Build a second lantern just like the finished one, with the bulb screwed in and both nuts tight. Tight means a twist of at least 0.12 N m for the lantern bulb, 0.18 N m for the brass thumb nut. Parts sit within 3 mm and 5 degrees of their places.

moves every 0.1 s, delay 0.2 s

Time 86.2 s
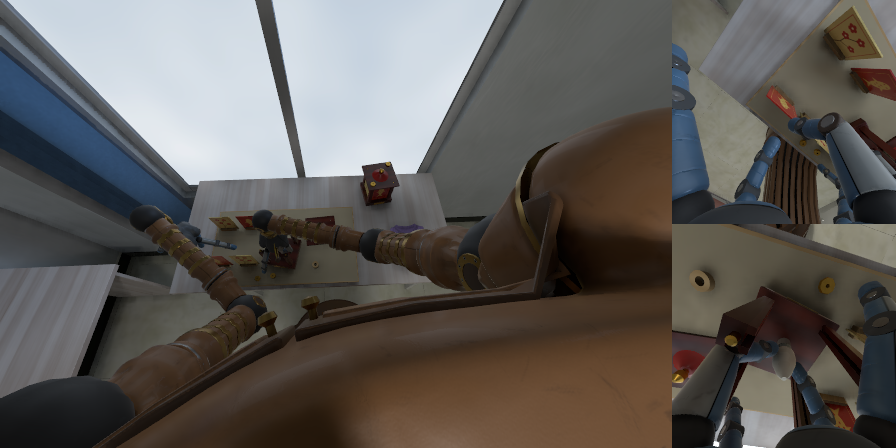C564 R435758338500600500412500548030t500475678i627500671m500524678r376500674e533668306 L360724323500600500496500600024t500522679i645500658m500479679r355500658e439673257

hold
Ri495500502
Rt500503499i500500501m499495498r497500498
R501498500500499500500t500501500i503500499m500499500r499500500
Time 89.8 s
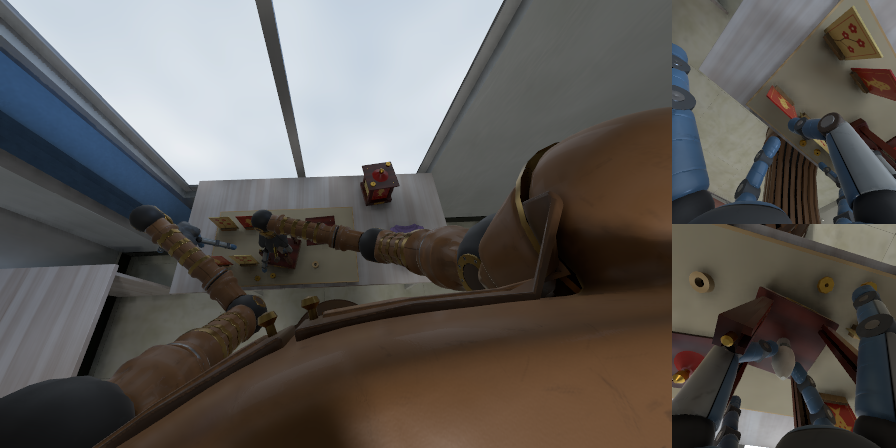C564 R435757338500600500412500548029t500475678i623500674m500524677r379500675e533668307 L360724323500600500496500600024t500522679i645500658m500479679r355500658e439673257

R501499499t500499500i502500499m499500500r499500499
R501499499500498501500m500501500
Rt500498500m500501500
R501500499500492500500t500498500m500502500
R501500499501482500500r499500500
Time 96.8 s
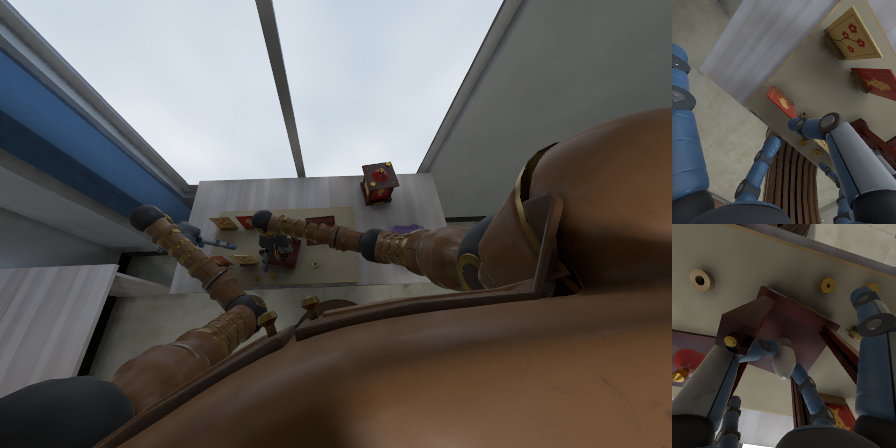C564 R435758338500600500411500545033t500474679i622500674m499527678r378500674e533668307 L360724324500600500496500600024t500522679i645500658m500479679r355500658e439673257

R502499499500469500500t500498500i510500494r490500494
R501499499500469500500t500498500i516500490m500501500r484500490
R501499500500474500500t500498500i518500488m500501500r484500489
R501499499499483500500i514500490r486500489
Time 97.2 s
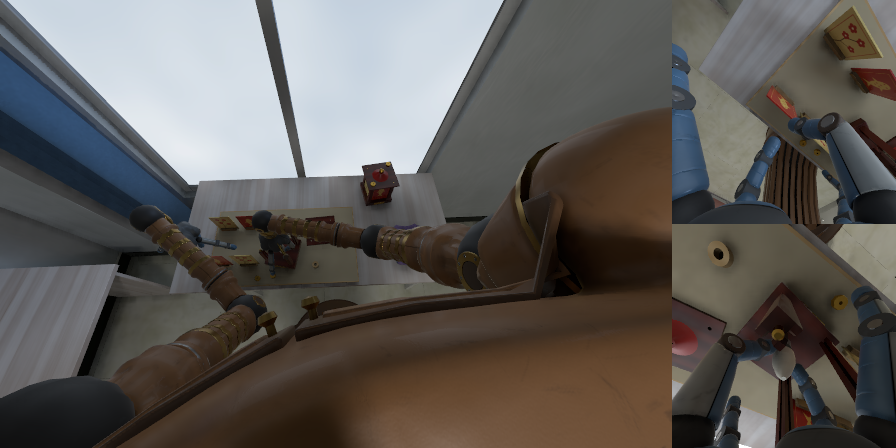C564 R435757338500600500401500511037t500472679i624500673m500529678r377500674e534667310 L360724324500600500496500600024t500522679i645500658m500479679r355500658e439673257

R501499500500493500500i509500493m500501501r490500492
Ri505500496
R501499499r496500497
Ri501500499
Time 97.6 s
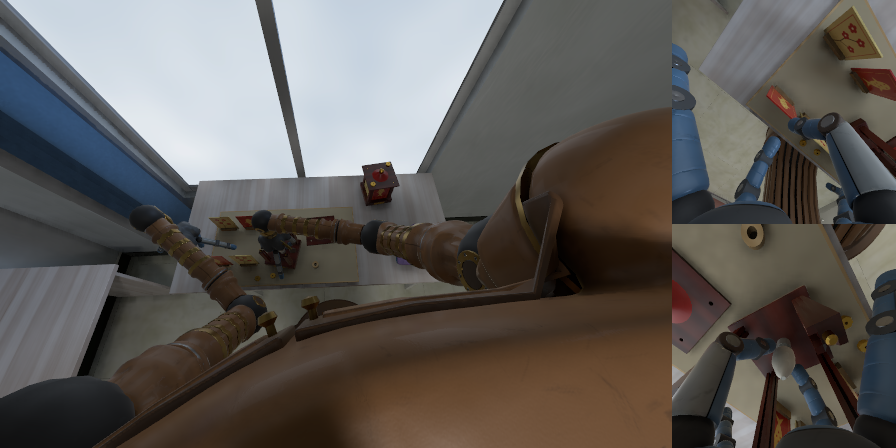C564 R435757338500600500401500484040t500470679i644500660m500529678r358500661e534665313 L360724323500600500496500600024t500522679i645500658m500479679r355500658e439673257

Rt500505500m500494500
hold
R501499499500501500500
R501499499500502500500t500501500m500498499
R501500499500506501500t500503498i500500499m500494497r502500501
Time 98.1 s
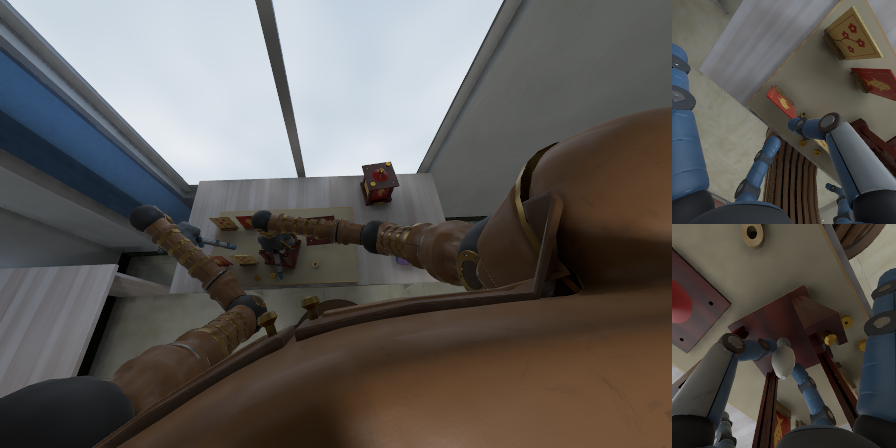C564 R435757338500600500401500484034t500473679i644500659m500527679r354500658e534665313 L360724323500600500496500600024t500522679i645500658m500479679r355500658e439673257

R501500500500512501500t500506496i496500503m500490494r506500505
R501500500500518500500t500508496i492500506m500489494r508500506
R501499500500520500500i493500506r508500506e496500499
R501499499500521500500i495500504m499490496r508500506
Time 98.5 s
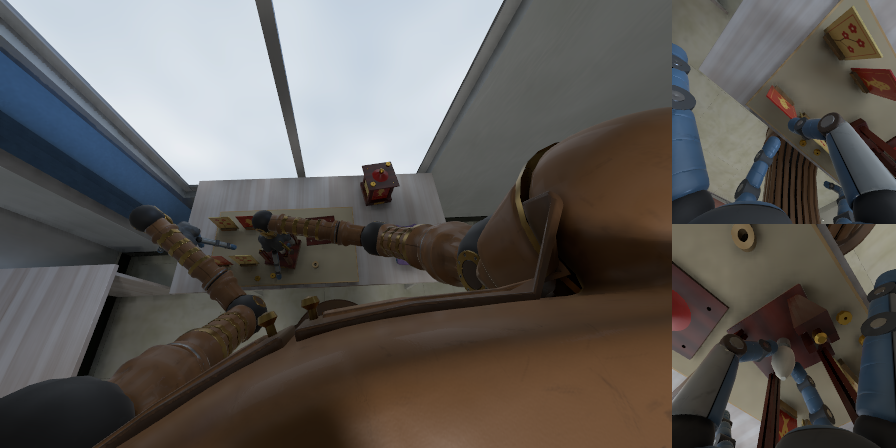C564 R435757338499600500400499494030t500474678i641500662m500524678r357500660e534666311 L360724323500600500496500600024t500522679i645500658m500479679r355500658e439673257

R501499500500522500500i498500502r508500506
R501499499500521500500i497500502r508500505
R501499499500521500500r508500505
R501499499500516501500r508500505
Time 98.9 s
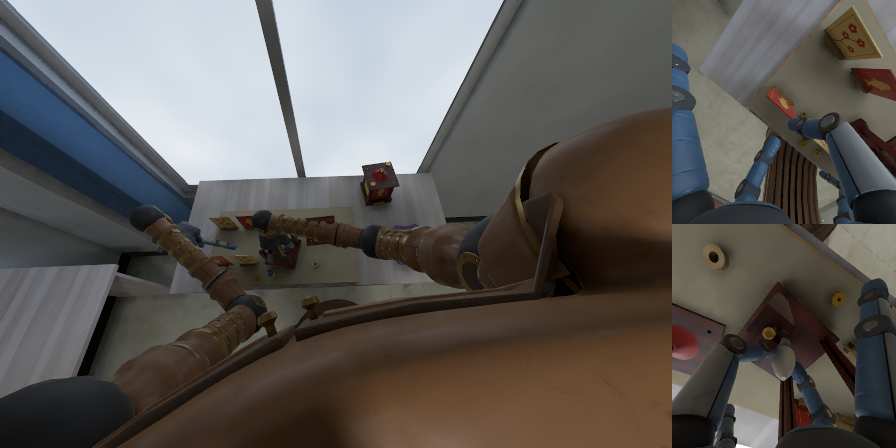C564 R435758338500600500405500531029t500475678i631500670m500524678r367500668e533667308 L360724323500600500496500600024t500522679i645500658m500479679r355500658e439673257

R502499499500507501500m499490495r508500505
Rr509500505
hold
hold
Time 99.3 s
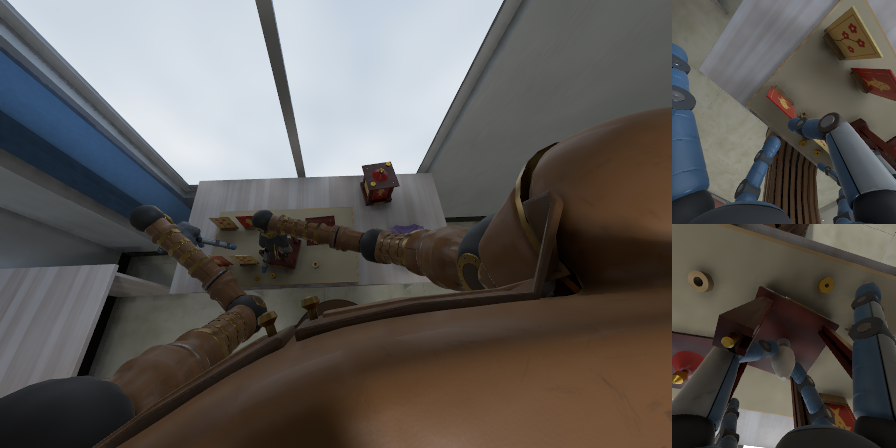C564 R435758338499600500412499548029t500475678i627500672m500524678r377500674e533668306 L360724323500600500496500600024t500522679i645500658m500479679r355500658e439673257

Rr503500501
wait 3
R502498499t500504499i501500499m500495498
Rt500499500i501500500m500499500
R502498500500499500500m500501500
R502498500500496500500t500498499i502500499m500501499
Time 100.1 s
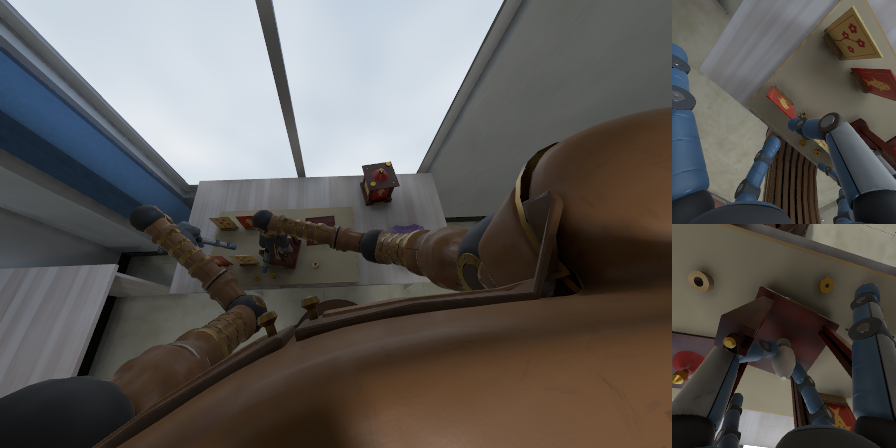C564 R435757338499600500412499548030t500475679i626500673m500525679r384500677e533668306 L360724323500600500496500600024t500522679i645500658m500479679r355500658e439673257

R501499500500487500500t500498500m500502499
R501499500501477500500t500497500i499500501m500502499
R501499499501471500500t500498500i499500500m500502500e501494514
R502499499500468500500i509500494m500503500r486500492
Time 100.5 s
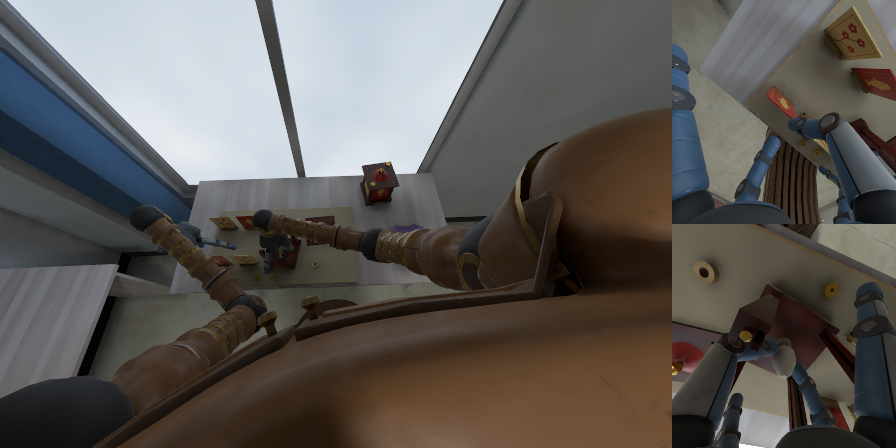C564 R435757339499600500406499534034t500473678i628500672m500527678r384500677e533668307 L360724324500600500496500600024t500522679i645500658m500479679r355500658e439673257

R502499500500471500500t500499501i512500491r480500489
R501499499499478500500i513500491r480500488
R501499499500488500500i514500488r483500488
Rm500501501r489500491
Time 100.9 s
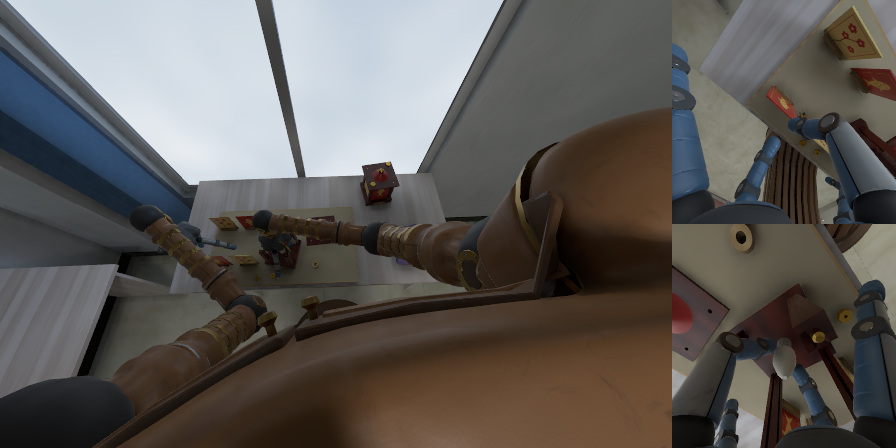C564 R435757338499600500401499487040t500470679i634500668m500530678r366500667e534666313 L360724323500600500496500600024t500522679i645500658m500479679r355500658e439673257

Ri509500492
Ri509500492r496500497
Rt500503500i507500494m500497500r498500498
Rt500506500m500494500
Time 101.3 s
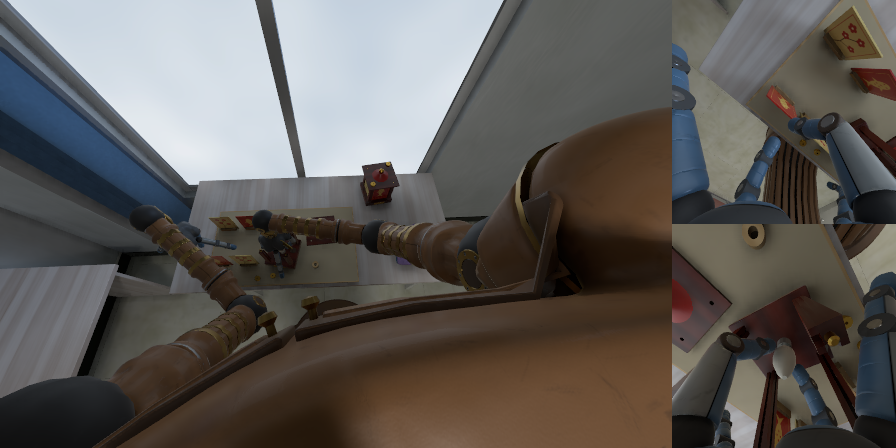C564 R435757338499600500401499484041t500470679i641500662m500531679r355500658e535666313 L360724323500600500496500600024t500522679i645500658m500479679r355500658e439673257

R501499500500501500500
R501499500500502500500t500504500m500494500
R501499499500503500500t500503498i499500500m500495497r496500497
R501499499500509500500t500506496i496500503m500491495r499500499
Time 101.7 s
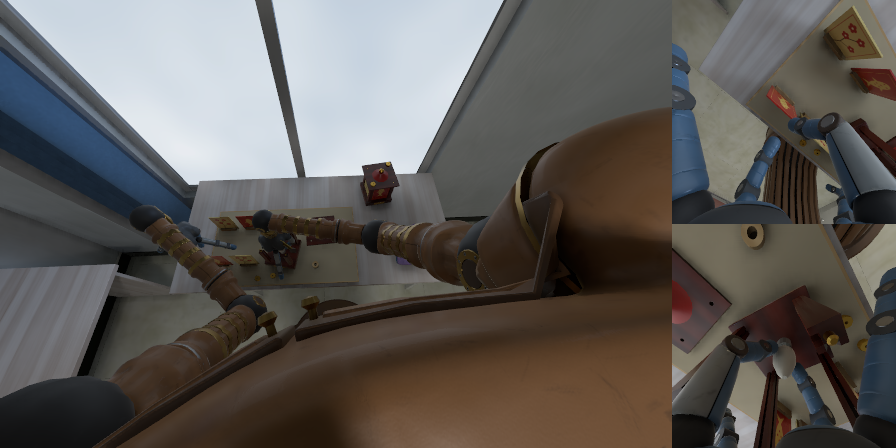C564 R435757339499600500401499485032t500475680i646500658m500526680r359500662e534665313 L360724323500600500496500600024t500522679i645500658m500479679r355500658e439673257

R501499500500516500500t500508495i492500507m500489493r504500503
R501499500500519500500i492500506r508500506
R501499500500521500500t500508496i494500505m499489495r508500506
R501499499500521500500i494500504r508500506
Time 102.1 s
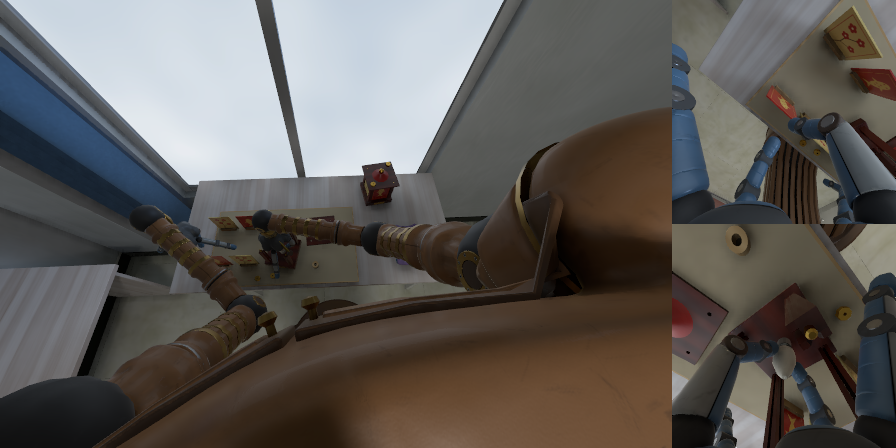C564 R435757339500600500400500506029t500476678i637500666m501525678r362500664e534666311 L360724323500600500496500600024t500522679i645500658m500479679r355500658e439673257

R501499499500521500500i493500505r508500505
R500499500501521501500r508500505
R500499499501520501500i495500503r508500505
R501499499500512500500i499500501m499490495r508500505
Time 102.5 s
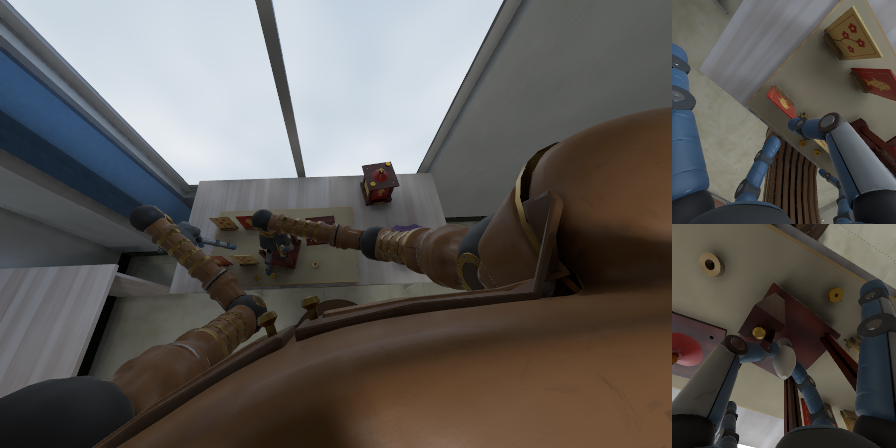C564 R435757339500600500408500538029t500476678i629500671m500524678r371500671e533668307 L360724323500600500496500600024t500522679i645500658m500479679r355500658e439673257

R501499500500504500500
Ri499500501r504500502
Ri499500500
Rt500506497i501500500m500493496
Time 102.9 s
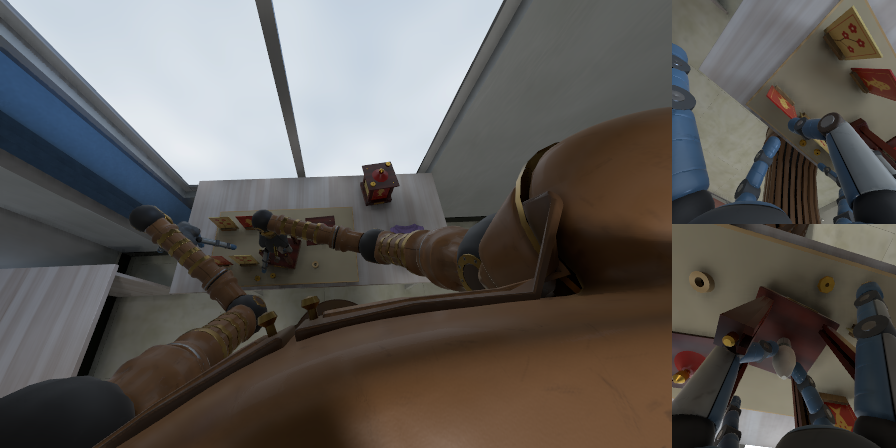C564 R435757339500600500413500548029t500475678i628500672m500524678r378500675e532668306 L360724324500600500496500600024t500522679i645500658m500479679r355500658e439673257

R501499499500499500500t500502499i501500499m500497499r499500500
Rt500499500m500501500
R502499499500498500500t500499500m500501500
R502500498500496500500t500498500m500502500
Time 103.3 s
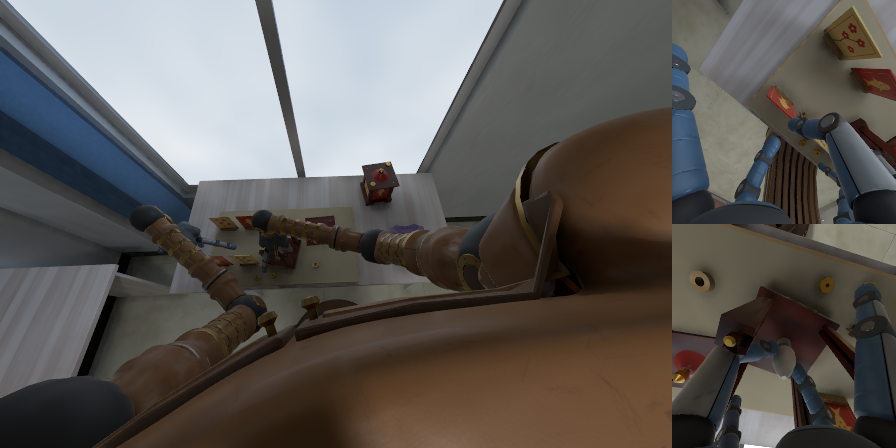C564 R435757338500600500412500548030t500475679i627500672m500525678r379500675e532668306 L360724324500600500496500600024t500522679i645500658m500479679r355500658e439673257

R502500499500488500500t500498500m500502500e501497508
R502499500500478500500t500497500m500503500
R501498500500470501500
R501499498500468500500i507500496r491500494
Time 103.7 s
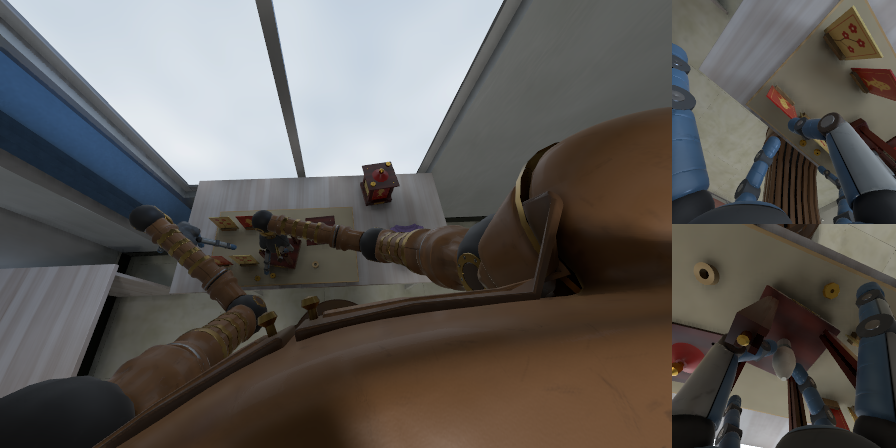C564 R435757339500600500405500530036t500472679i628500671m500528679r378500675e533667309 L360724324500600500496500600024t500522679i645500658m500479679r355500658e439673257

R502499500500472500500t500499500i512500491r489500493
R501499500500478500500t500499500i513500491m500501500r487500492
R501499499500487500500i511500491r486500490
Ri507500494r489500491e499496506
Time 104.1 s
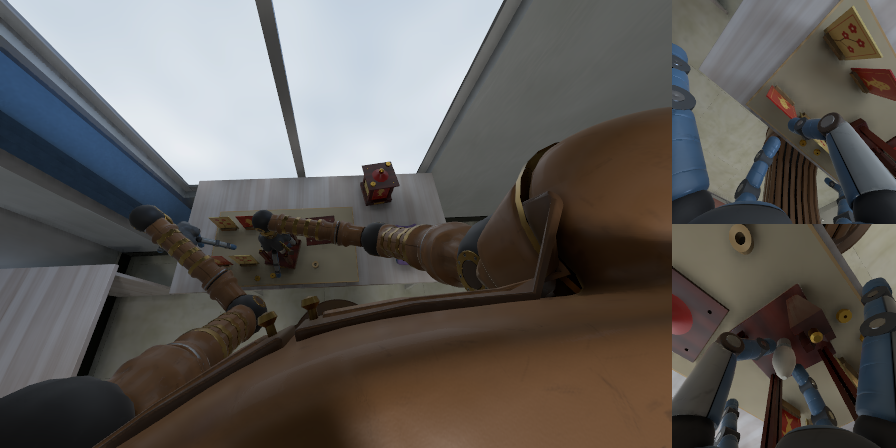C564 R435757338499600500400499491039t500471679i636500666m500529679r370500670e534666311 L360724323500600500496500600024t500522679i645500658m500479679r355500658e439673257

Ri505500496r491500493
Rr493500494
hold
hold
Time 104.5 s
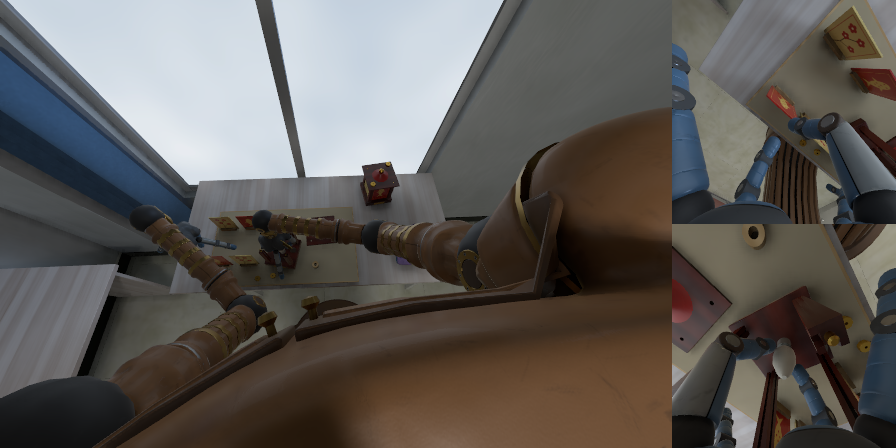C564 R435757338500600500401500484040t500470679i646500658m500530679r356500660e534665313 L360724323500600500496500600024t500522679i645500658m500479679r355500658e439673257

R501500499
R500500499
Ri500500499
hold
Ri501500499
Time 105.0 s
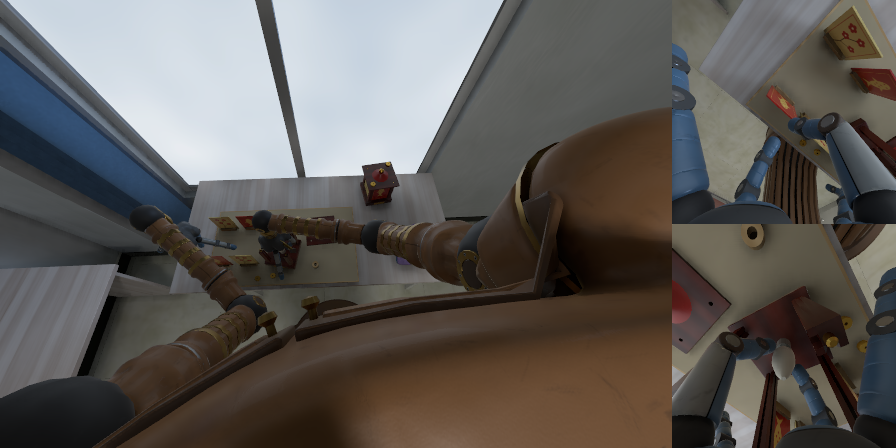C564 R435758338500600500401500484040t500470679i646500658m500530679r354500658e534665313 L360724323500600500496500600024t500522679i645500658m500479679r355500658e439673257

Ri505500496
Rt500504500i504500496m500495500
R501499499500501500500
R501499499500502500500t500504500
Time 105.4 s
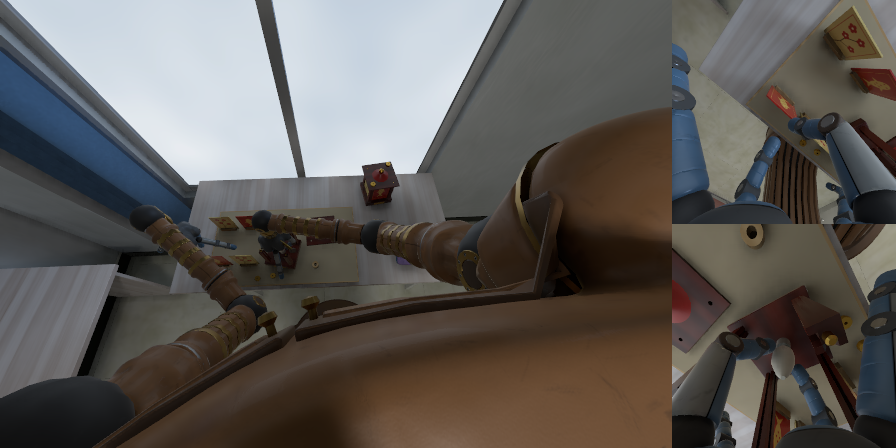C564 R435757338500600500401500484040t500470679i643500660m500530679r354500658e534665313 L360724323500600500496500600024t500522679i645500658m500479679r355500658e439673257

R502499499500502500500
R502499499500505500500t500503499i499500501m500496498r501500501
R502499500500512500500t500505497i495500505m500492496r504500503
R501499500500518500500t500507496i492500506m500489494r508500507
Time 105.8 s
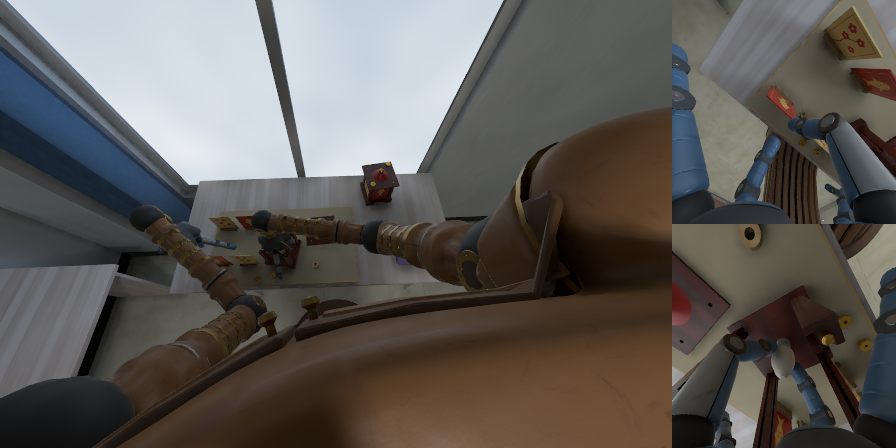C564 R435757338500600500401500486033t500474679i646500658m500526679r354500658e534665313 L360724323500600500496500600024t500522679i645500658m500479679r355500658e439673257

R501499500500520500500i492500506
R501499500500521501500t500506497i492500506m498489495r508500506
R502499499501522501500i492500506r508500506
R502499499501521500500i492500505r508500506
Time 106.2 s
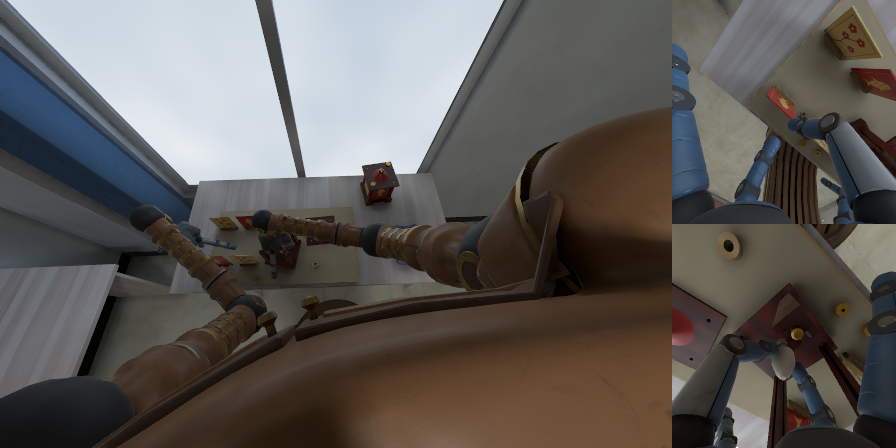C564 R435758338500600499401500510030t500475678i638500664m501524678r360500663e533667310 L360724323500600500496500600024t500522679i645500658m500479679r355500658e439673257

R502499500500521500500i492500505r508500505
R502499500500516500500i492500505r506500504
R502499499500508500500i492500505r503500502
Ri491500505r504500502
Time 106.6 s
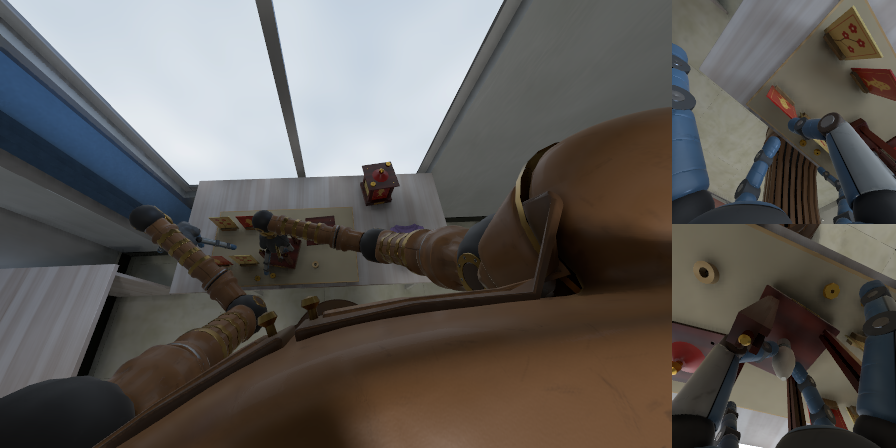C564 R435758338499600500409499542029t500476678i629500670m501525678r369500670e533668306 L360724324500600500496500600024t500522679i645500658m500479679r355500658e439673257

Ri493500504r503500501
hold
R501499500t500503499i499500500m499494498r498500499
R501499500500498500500t500499500i503500498m500499500
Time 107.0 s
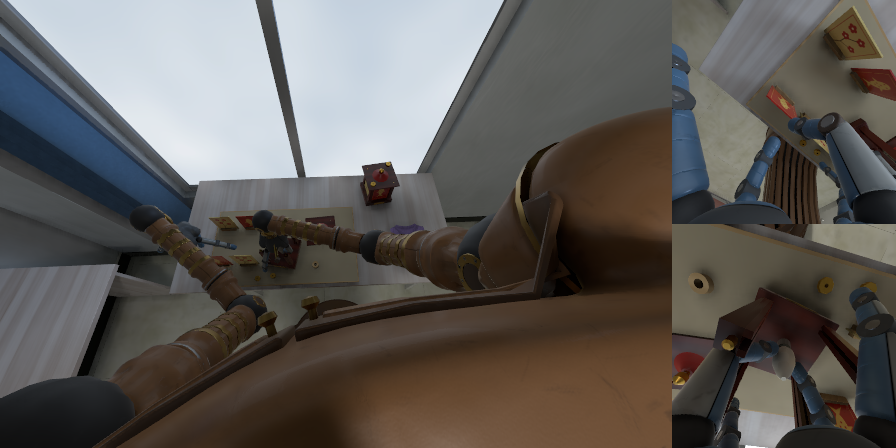C564 R435758338499600500413499549029t500476678i620500675m501525678r376500673e533669306 L360724324500600500496500600024t500522679i645500658m500479679r355500658e439673257

Rm500501500
R502499500500498500500t500499500m500502500
R501499499500492500500t500498500m500502500
R501499499500482500500m500502500e500495511
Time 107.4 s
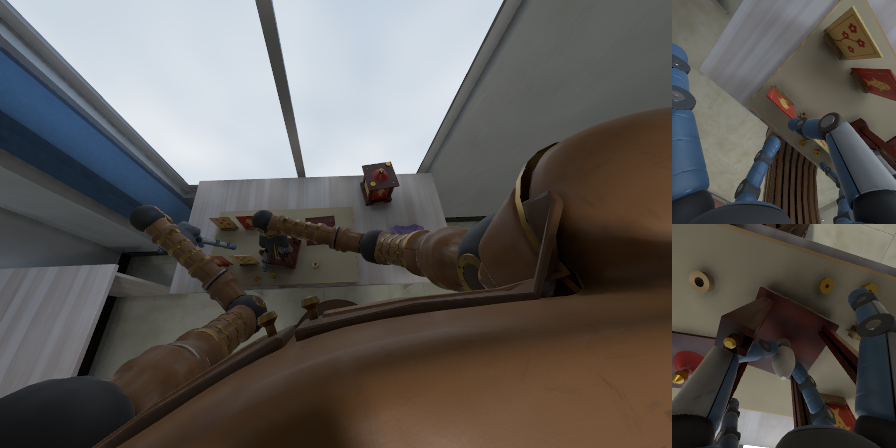C564 R435757338499600500412500547032t500474678i621500675m501526679r373500672e533668306 L360724324500600500496500600024t500522679i645500658m500479679r355500658e439673257

R501499500501473500500
R501498501500468500500t500498500i512500493m499502500r491500494
R501499499500470500500i516500490m499502500r487500491
R501499500500475500500t500498501i516500489r488500491
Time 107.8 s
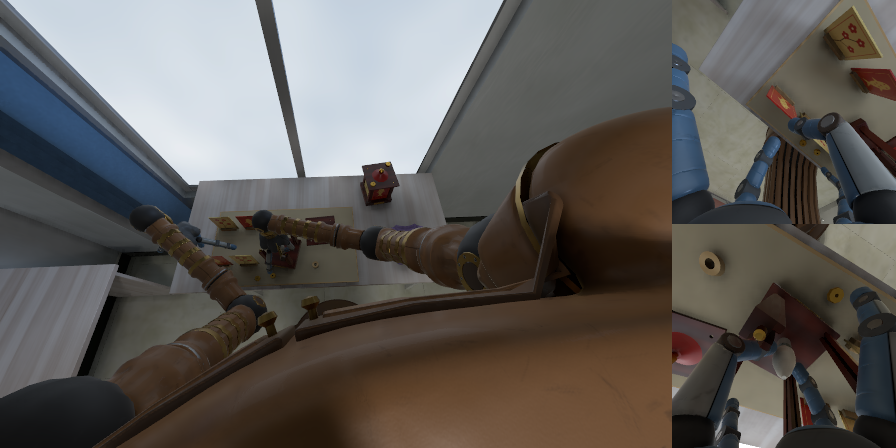C564 R435757338500600500402500517036t500472678i622500674m501528679r373500672e534667310 L360724324500600500496500600024t500522679i645500658m500479679r355500658e439673257

R502499498500482500500i513500490r490500492
R502499500i510500493r492500493
hold
Ri504500497
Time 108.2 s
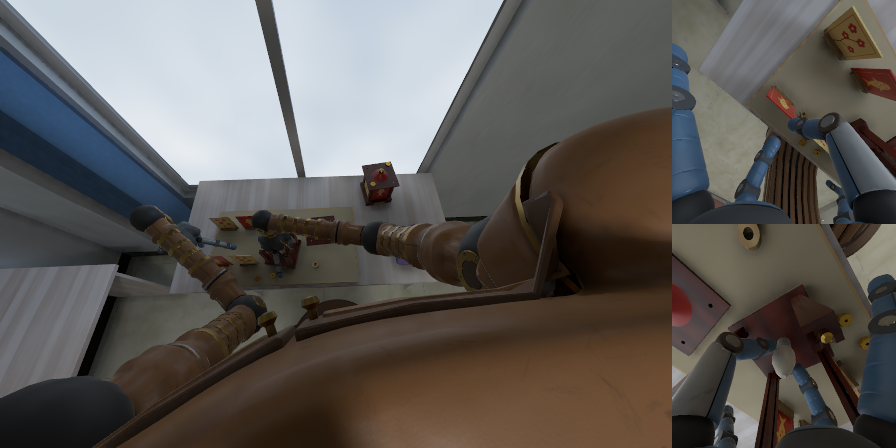C564 R435757338500600500401500484040t500470679i640500662m500530679r359500662e534666312 L360724323500600500496500600024t500522679i645500658m500479679r355500658e439673257

Rr498500498
Rt500505500m500495500
R501499499
R501499499500501500500t500505500
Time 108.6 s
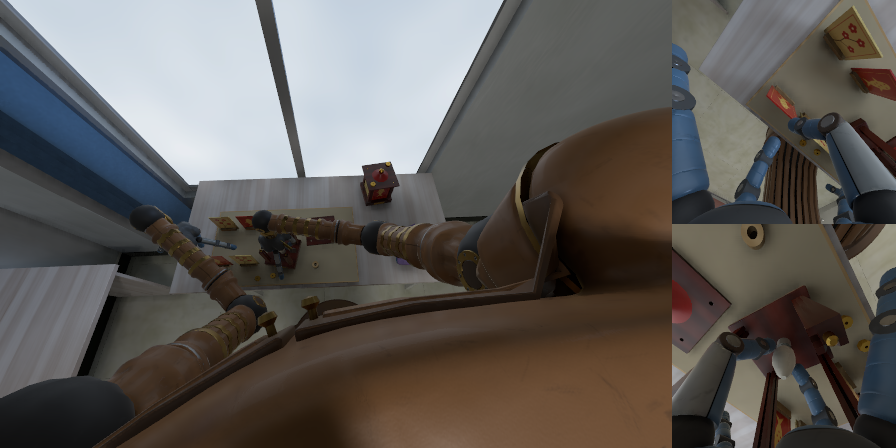C564 R435757338500600500401500484040t500470679i646500658m500530679r355500658e534666312 L360724323500600500496500600024t500522679i645500658m500479679r355500658e439673257

R501499499500502500500t500502499m500498499
R501499499500506500500t500504497i498500502m500495497r503500502
R501500499500512500500t500507496i493500506m500490495r507500506
R501500499500518500500t500508496m499489495r508500506
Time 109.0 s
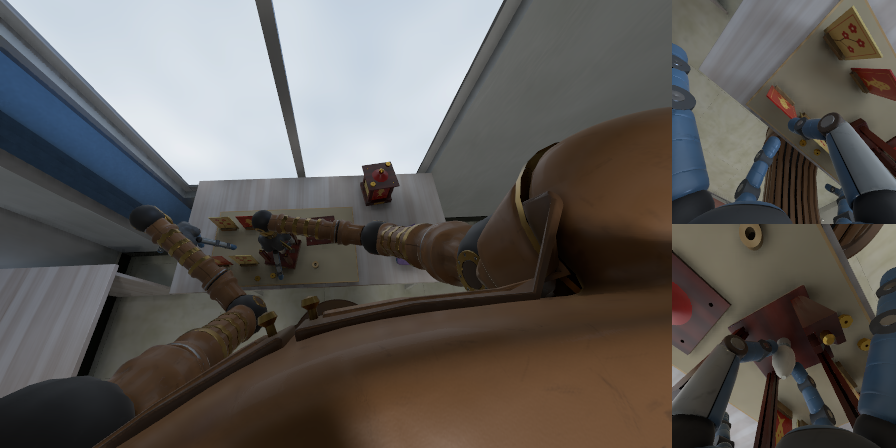C564 R435757338500600500401500489032t500474679i646500658m500526678r355500658e534666312 L360724323500600500496500600024t500522679i645500658m500479679r355500658e439673257

R501499499500520501500i492500506r508500506e498501497
R501499498500521501500i492500506r508500506
R501499499500522500500i492500506r508500505
R501499499500521500500i492500505r508500505
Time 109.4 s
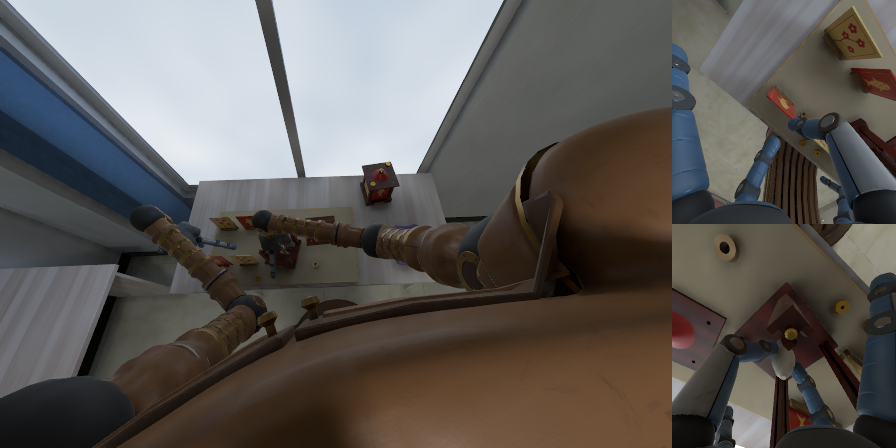C564 R435758338499600500402499518029t500475678i636500665m500524678r364500665e534667309 L360724323500600500496500600024t500522679i645500658m500479679r355500658e439673257

R501499499500521500500i492500505r508500505
R501499498500516500500i492500505r507500504
R501499498500507500500i492500505r507500504
R501499499t500506497i493500504r507500504
